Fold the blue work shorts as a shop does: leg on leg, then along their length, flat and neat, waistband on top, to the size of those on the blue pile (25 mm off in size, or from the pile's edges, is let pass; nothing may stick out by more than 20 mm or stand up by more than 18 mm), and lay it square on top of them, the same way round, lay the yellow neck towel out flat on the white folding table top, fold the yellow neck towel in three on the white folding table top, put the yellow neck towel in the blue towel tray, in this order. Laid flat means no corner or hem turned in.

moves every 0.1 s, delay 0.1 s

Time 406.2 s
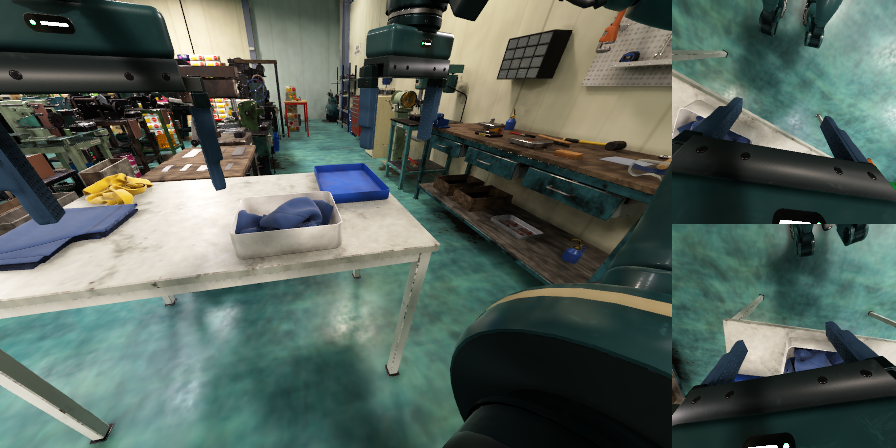C532 R524519341499600500416499446110e584489303 L458523296500600500415500447110e408502252 E467532

hold
E510502
E535507
E569513
E602520
E621523
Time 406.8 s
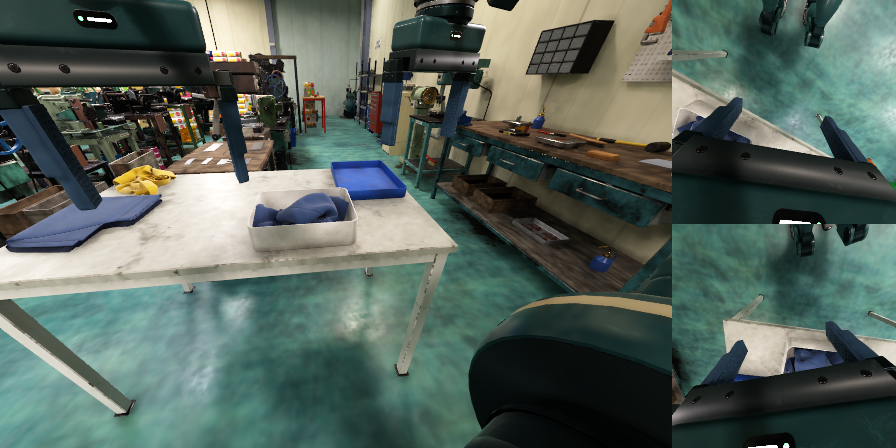C533 R536519338499600500410499455110e592488293 L466523300500600500410500456110e411501262 E474533

E623524
E606520
E573514
hold
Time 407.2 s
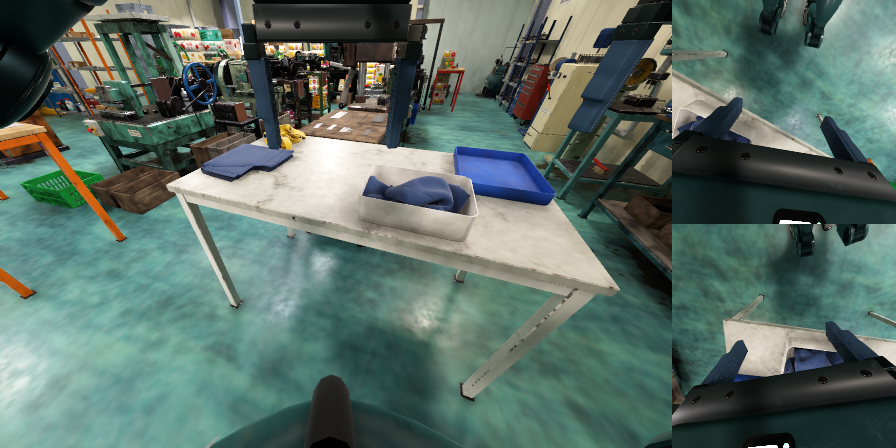C538 R584517309499600500400499503110e612486243 L504521309500600500400500504110e438499301 E502538

hold
hold
hold
hold
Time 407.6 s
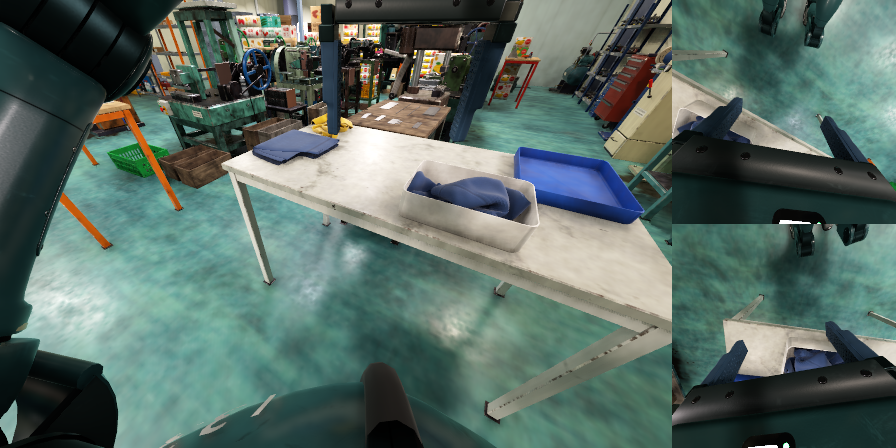C540 R594516297499600500401499517110e613486228 L515520309500600500402500518110e448499309 E510540

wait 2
E496513
E486539
E475572
E467595
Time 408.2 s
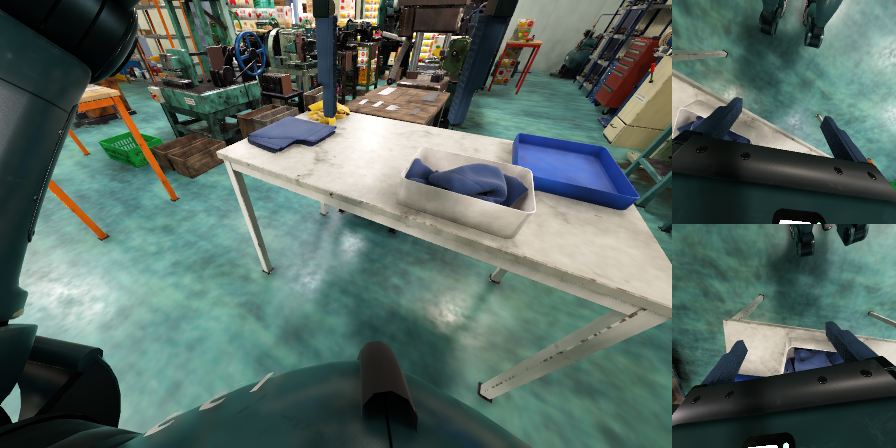C544 R592515300499600500401499514110e613484232 L513519310500600500401500515110e446497309 E508544

E466599
E473578
hold
hold
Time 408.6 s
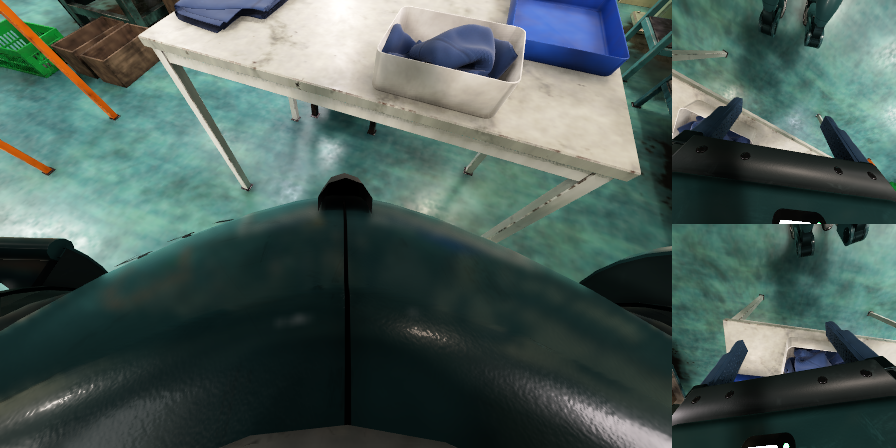C566 R582508317499600500400499501110e612478252 L502512316500600500400500502110e437491307 E501566

hold
hold
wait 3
R500499500 L500499500
R500495500e500495500 L500495500e500495500
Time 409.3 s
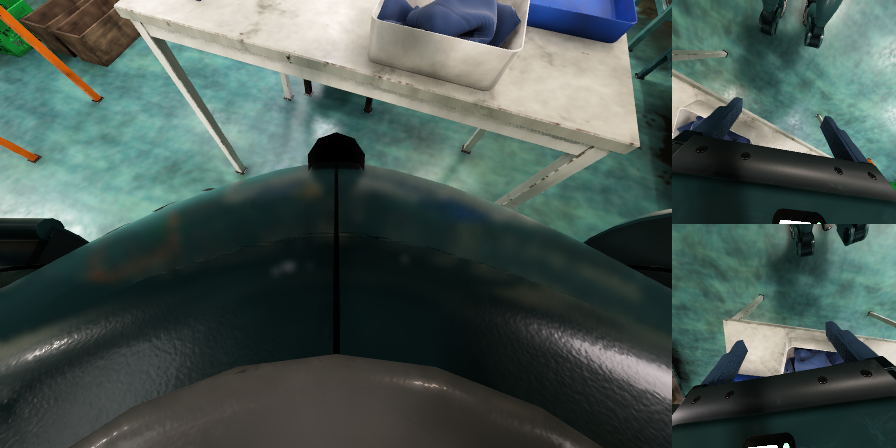C569 R581507319499600500400499500110e611477254 L501511317500600500400500501110e436490306 E500569

R500490500e500490500 L500490500e500490500
R500484500e500484500 L500484500e500484500
R500480500e500480500 L500480500e500480500
R500475500e499477500 L500475500e501476499
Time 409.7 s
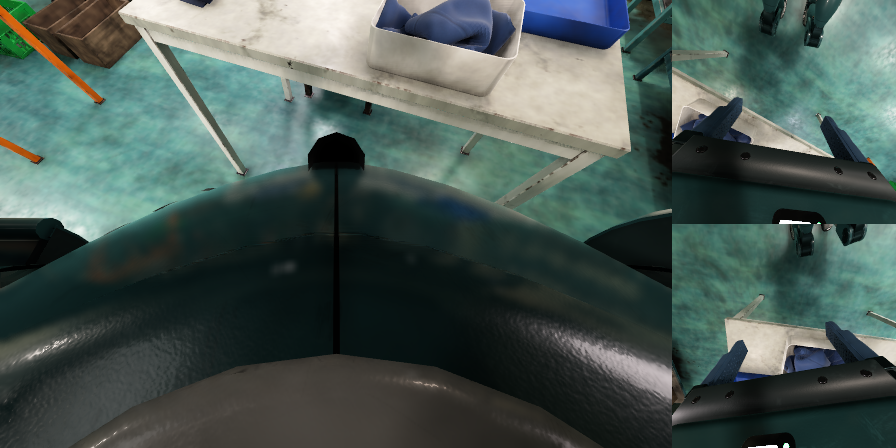C569 R581507319499600500400499500110e611478254 L501511317500600500400500501110e436491306 E500569

R500474500e498476500 L500473500e502476499
R500477500e499478500 L500477500e501478500
R500477500e500478500 L500477500e500478500
R500477500e500478500 L500478500e500478500
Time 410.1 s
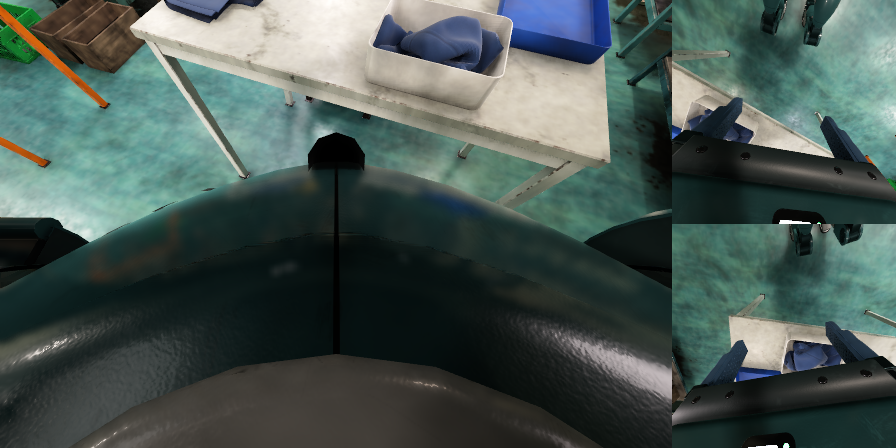C569 R581506319499600500400499500110e611477254 L501510317500600500400500501110e436491306 E500569

R500477500e500478500 L500478500e500478500
R500479500e500478500 L500480500e500478500
R500480500e500479500 L500479500e500479500
R500481500e501480500 L500480500e500480500
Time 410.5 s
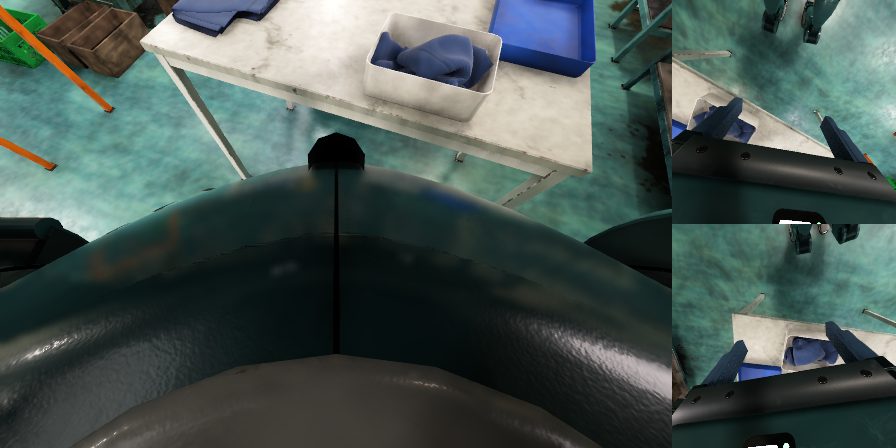C569 R581506319499600500400499500110e611477254 L501510317500600500400500501110e436490306 E500569

R500479500e500479500 L500479500e500479500
R500479500e500479500 L500479500e500479500
R500478500e500479500 L500478500e500478500
R500479500e500479500 L500479500e500479500
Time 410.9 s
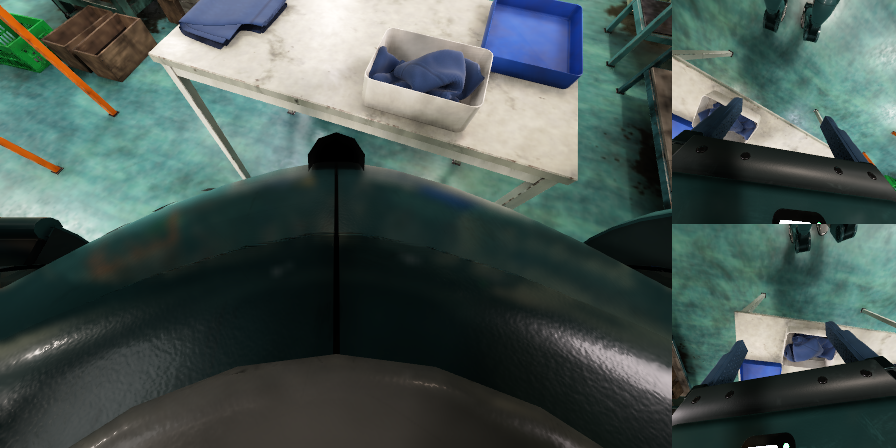C569 R581506319499600500400499500110e611477254 L501510317500600500400500501110e436490306 E500569

R500480500e500479500 L500480500e500479500
R500481500e500479500 L500481500e500480501
R500479500e500479500 L500479500e500479500
R500479500e500479500 L500479500e500479500
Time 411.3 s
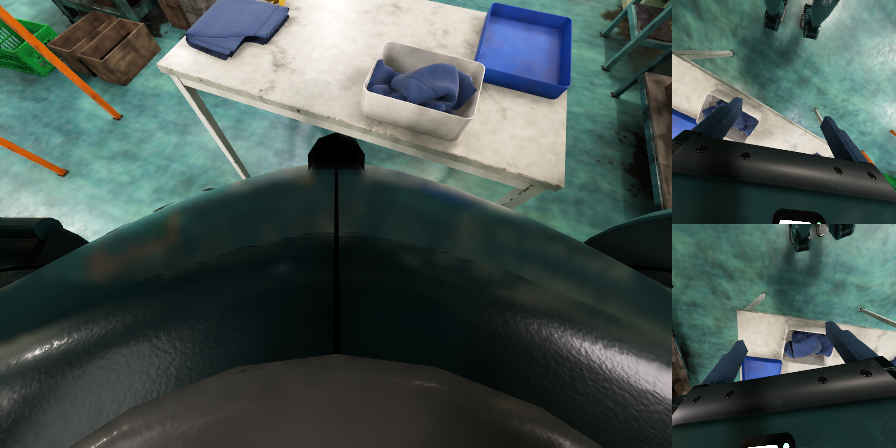C569 R581506319499600500400499500110e611477254 L501510317500600500400500501110e436491306 E500569

R500480500e501480500 L500480500e500479500
R500485500e502481500 L500485500e498482502
R500490501e502486500 L500490500e498487502
hold
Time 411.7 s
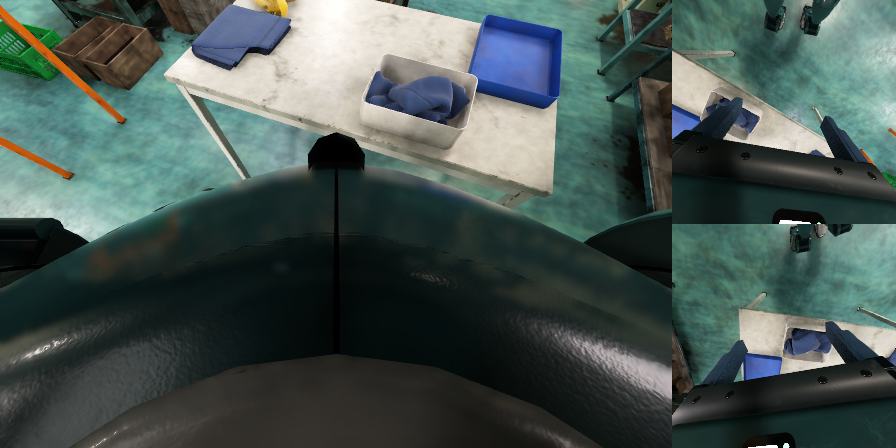C569 R581507319499600500400499500110e611477254 L501511317500600500400500501110e436490306 E500569

hold
hold
hold
hold
hold
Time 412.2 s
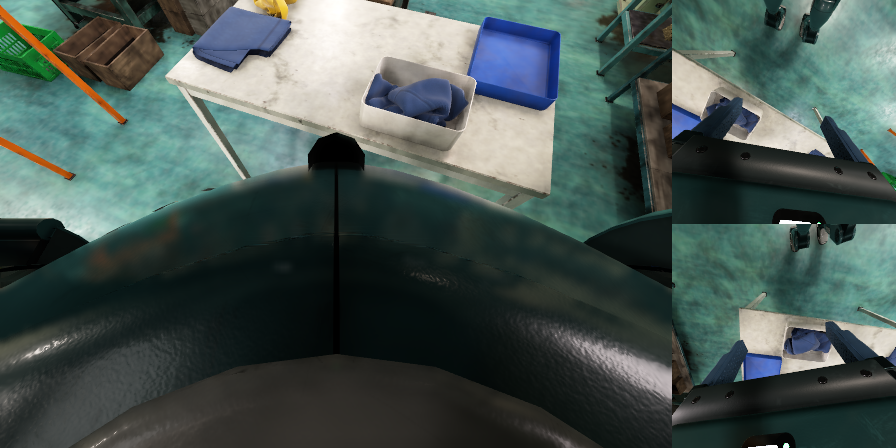C569 R581508319499600500400499500110e611477254 L501512317500600500400500501110e436490307 E500569

B504502498
B511506494
B520511490
B527515486
B534519483
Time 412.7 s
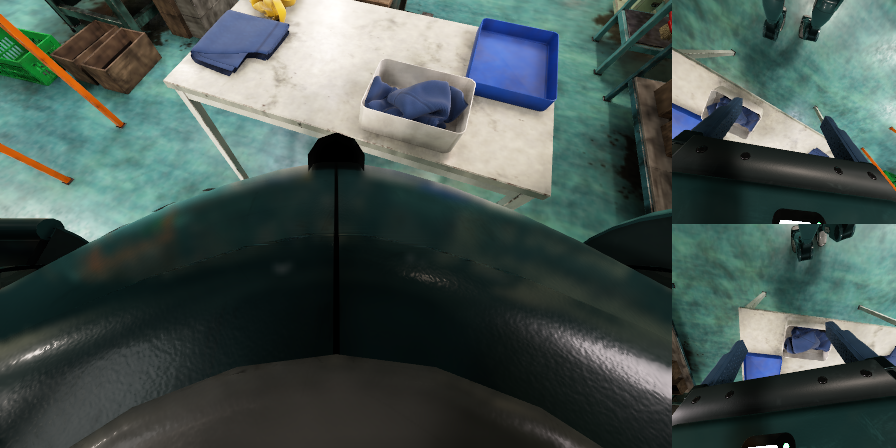C569 R581507319499600500400499500110e611477255 L501511317500600500400500501110e435490307 E500569

R500500500 B541522480
L500500501 B547525477
B552528474
B556530471
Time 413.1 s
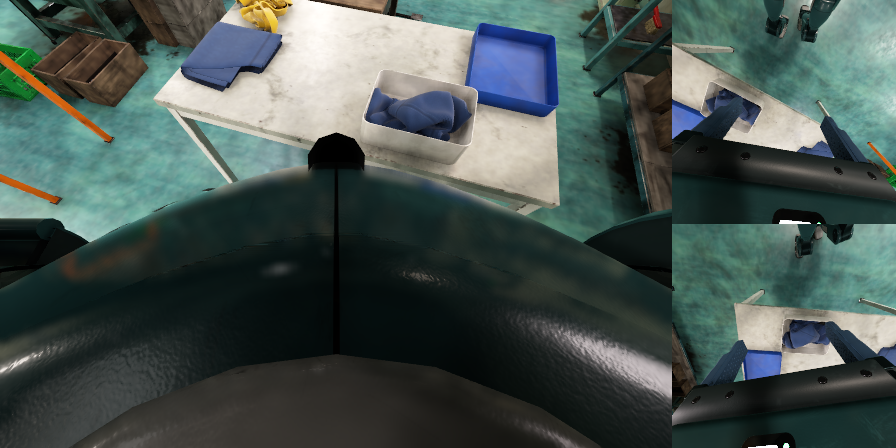C569 R581507319499600500400499500110e611477255 L501511317500600500400500501110e435490307 E500569

B560532470
B563533468
B565534468
B565534468
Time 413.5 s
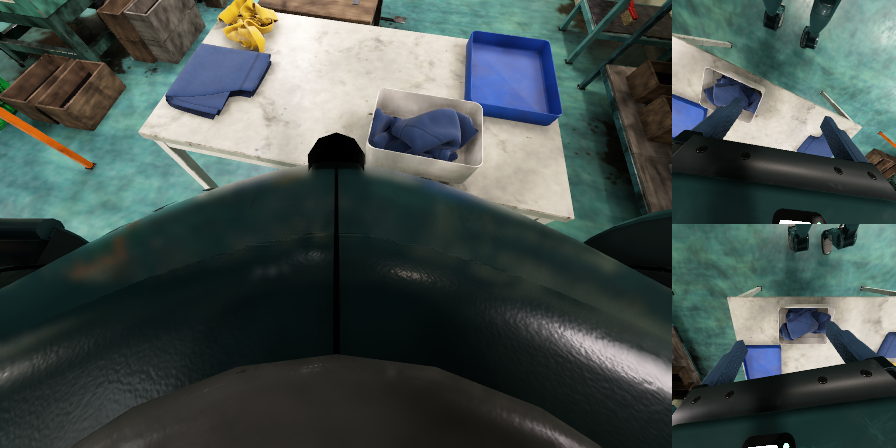C569 R581507319499600500400499500110e610477257 L501511317500600500400500501110e435490311 E500569

B564534468
B563533468
B561532469
B558531471
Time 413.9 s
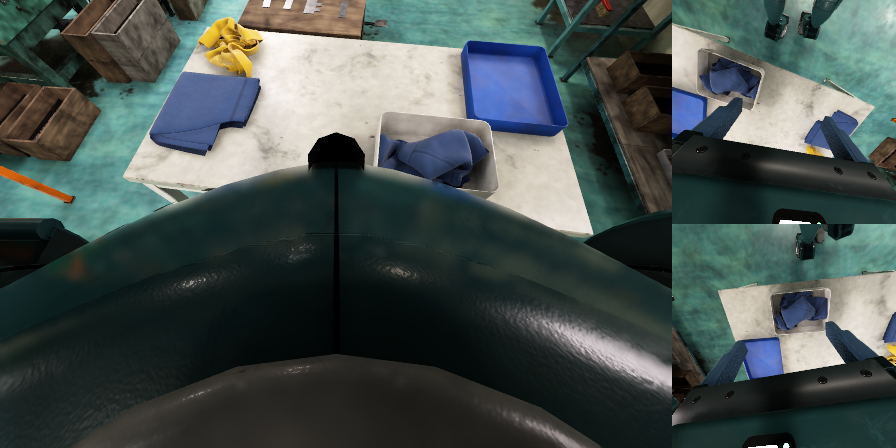C569 R581508319499600500400499500110e610477256 L501511317500600500400500501110e435490310 E500569

B553529473
B549526475
B543523478
B537520482
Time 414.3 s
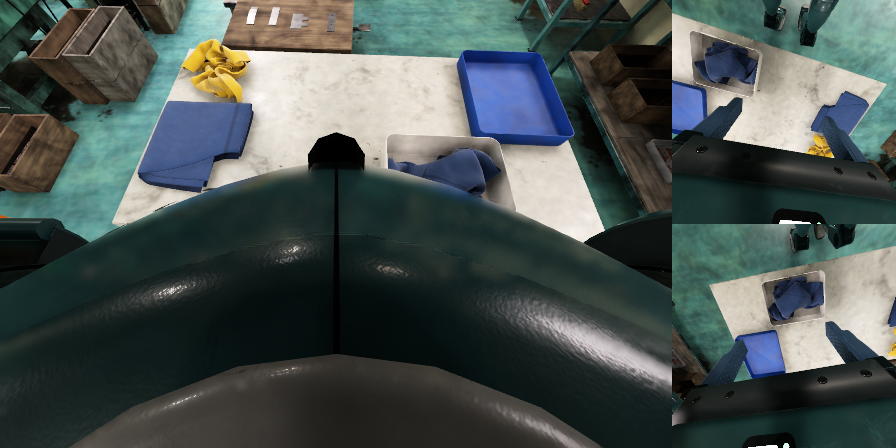C569 R581508319499600500400499500110e612477254 L501511317500600499400500501110e436490306 E500569

B529516485
B522512489
B514508492
B507504496
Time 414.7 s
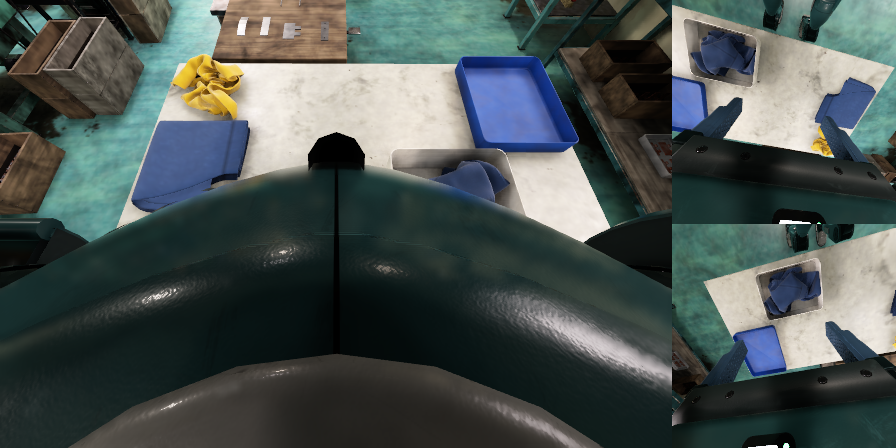C569 R581508319499600500400499500110e612477254 L501512317500600499400500501110e436490306 E500569

hold
hold
hold
hold
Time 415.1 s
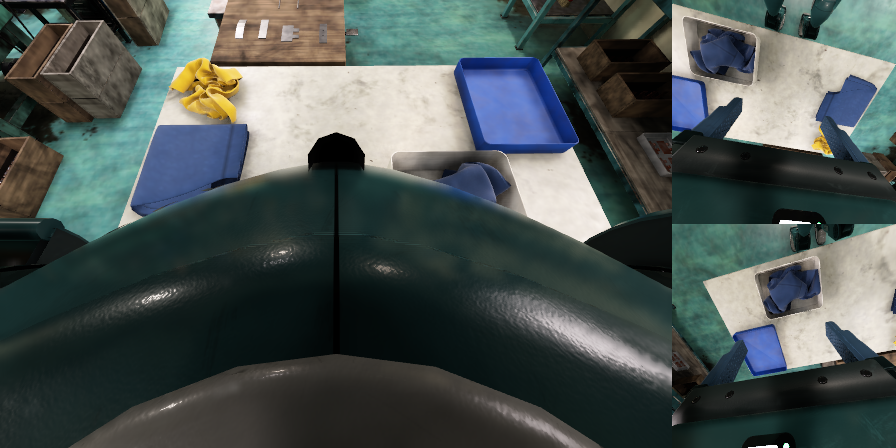C569 R581508319499600500400499500110e611477254 L501511317500600500400500501110e436490307 E500569

hold
E500495
E500475
E500449
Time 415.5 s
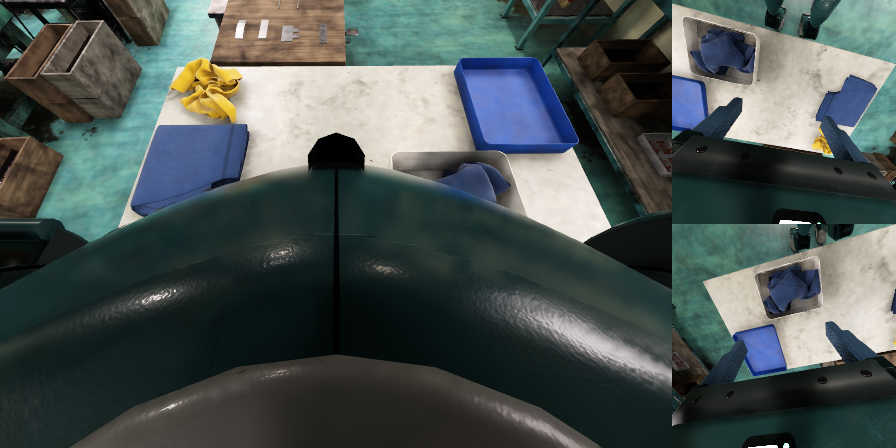C568 R581508319499600500400499500110e611477254 L501511317500600500400500501110e436490306 E500568

E500429
E500430
E500451
hold
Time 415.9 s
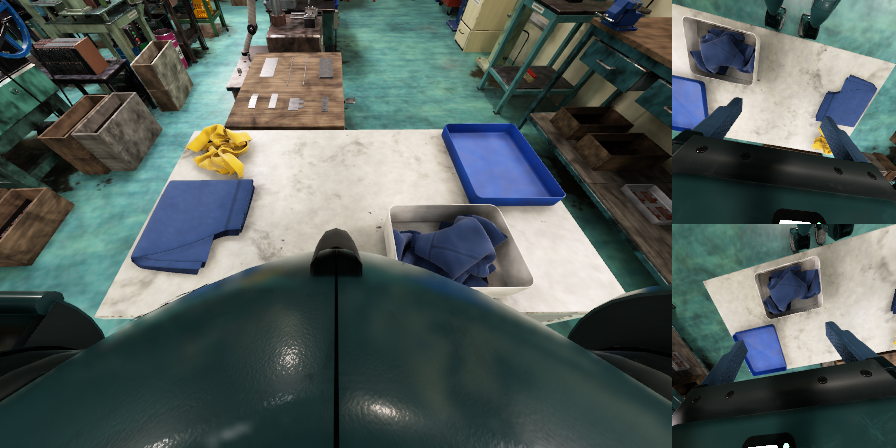C557 R581511316499600500400499500110e611480251 L501514313500600500400500501110e436493303 E500557

hold
hold
hold
hold
hold
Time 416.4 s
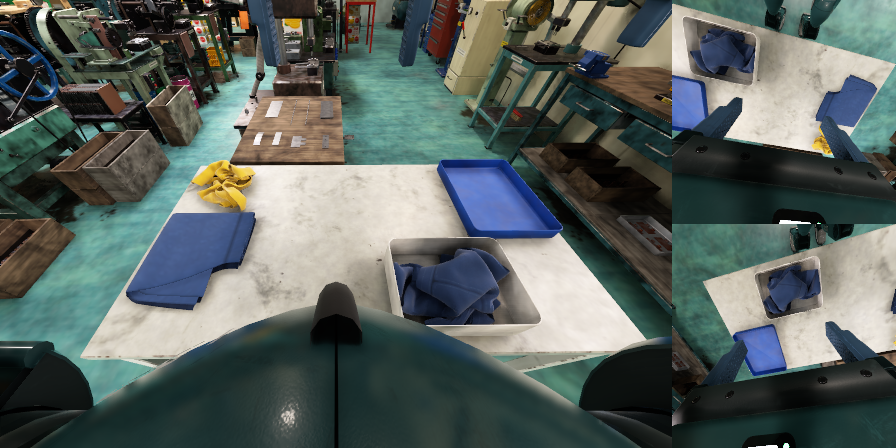C550 R581513314499600500400499500110e611482249 L501517312500600500400500501110e436495301 E500550

E500498
E500484
E500464
E500453
E500460
hold
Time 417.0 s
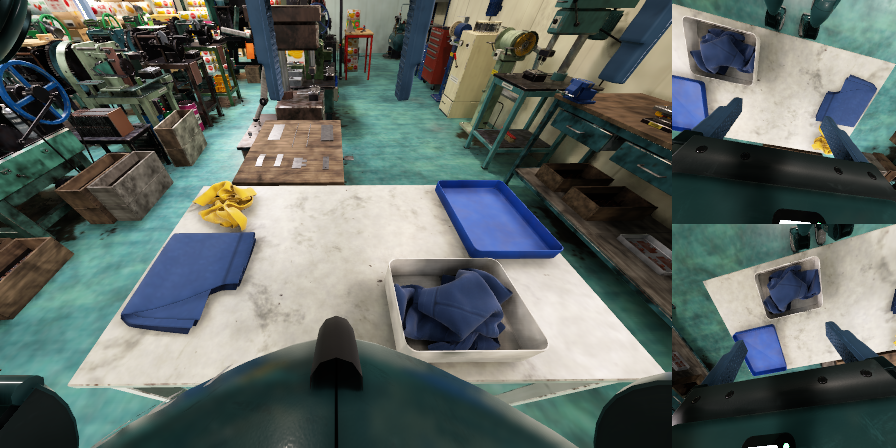C544 R581515313499600500400499500110e611484248 L501519310500600500400500501110e436498300 E500544

hold
hold
hold
hold
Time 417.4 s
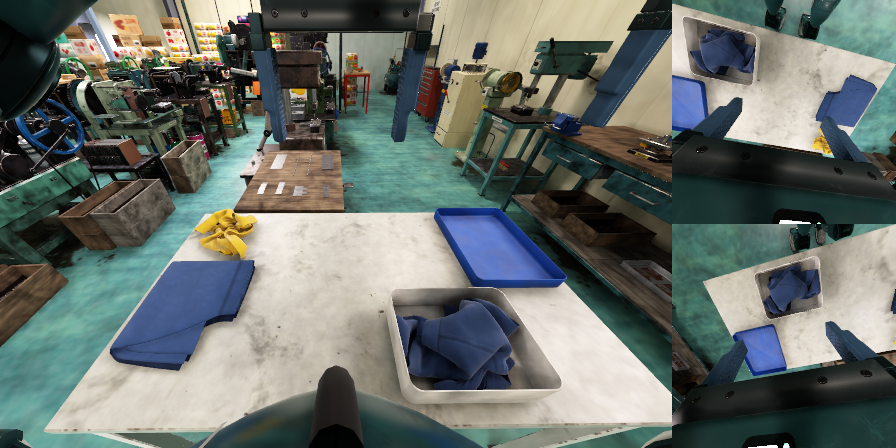C539 R581517312499600500400499500110e611486247 L501520310500600500400500501110e436499299 E500539

hold
R498516500 L486510503e481497495
R495533499 L472520505e463495489
R493541499 L464525506e456495486
R493540500 L464525505e459497484
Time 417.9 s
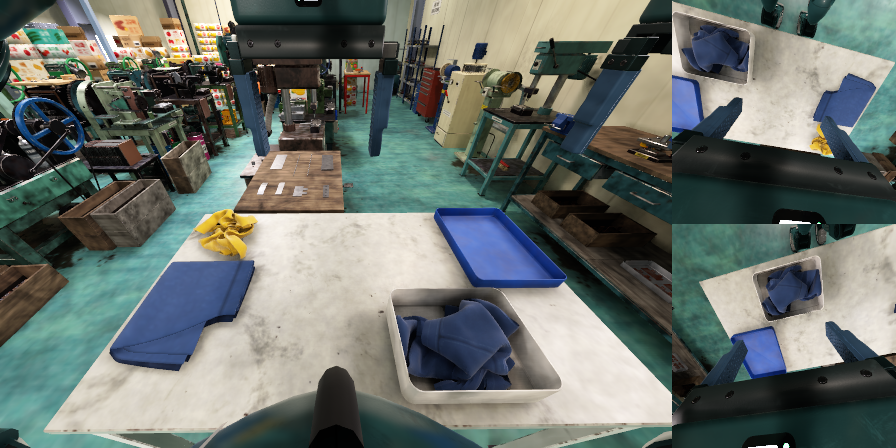C539 R579525312499600500400499500110e613488247 L494526311500600500400500500110e428498297 E500539

R494542499 L464525506e461502485
R494542499 L463524506
R494542499 L462524506
R493543499 L462526505e466518491
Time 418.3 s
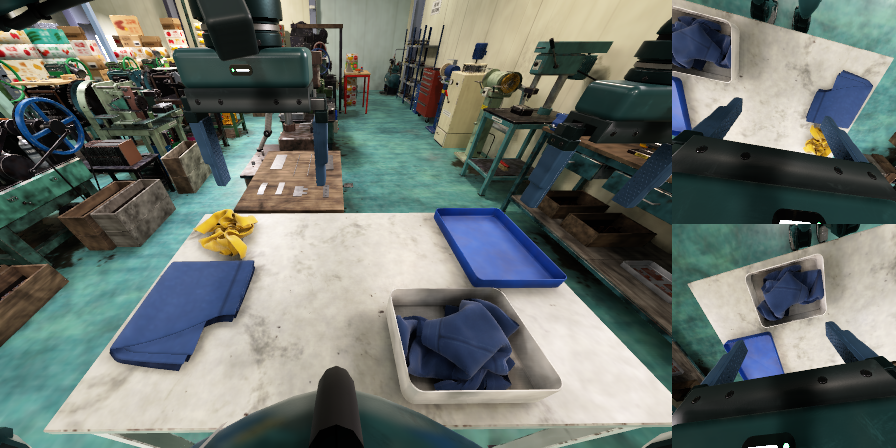C539 R577540311499600500400499500110e617493248 L481535313500600500400500501110e412499291 E500539

R493543500 L462526506
R494542500 L462526506
R494542500 L464526507
R494542500 L465527507
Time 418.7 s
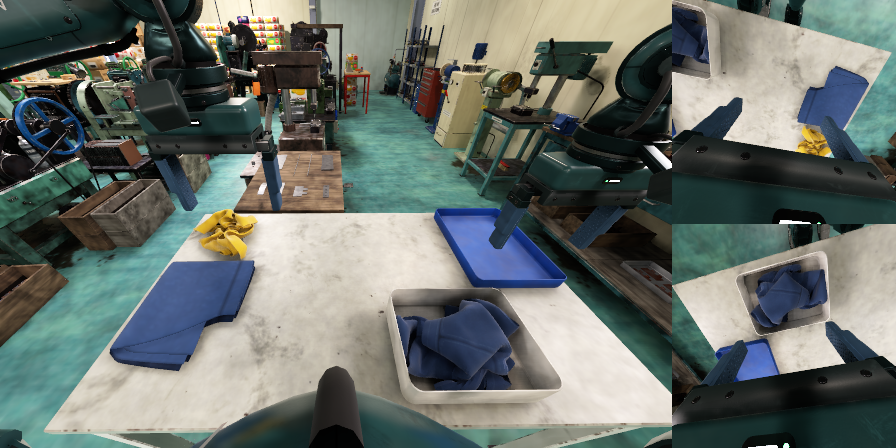C539 R575558311500600500400500500110e620497251 L465546315500600500400500501110e398508287 E500539

R495540499 L465527507
R495540499 L463526506e475518482
R495541500 L463526505
R494541501 L464525505
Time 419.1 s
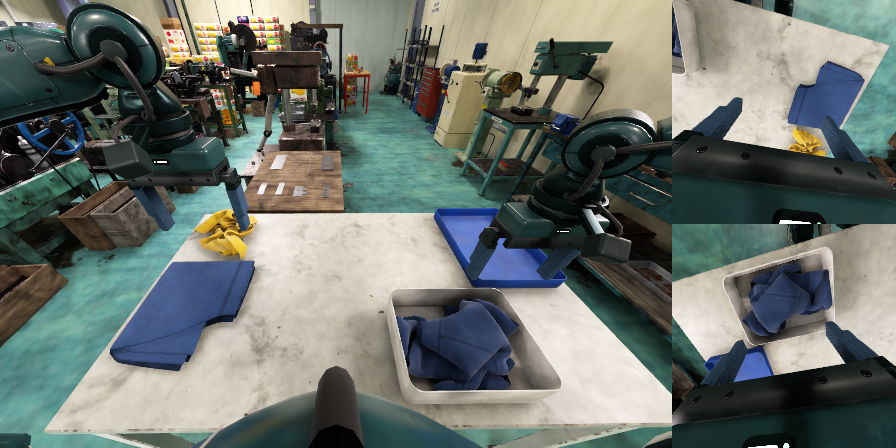C539 R572578311499600500400499500110e620500257 L448559318500600500400500501110e386517281 E500539

R494541501 L464526506
R494541500 L464526506
R494541500 L464526506
R494539500 L466524506
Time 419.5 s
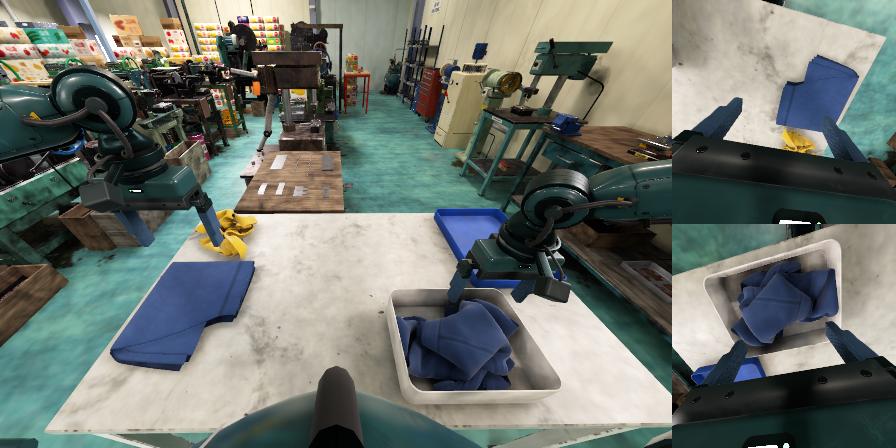C539 R569596311499600500400499500110e618502266 L433570320500600499400500501110e378525273 E500539

R496524500 L478515504
hold
hold
hold
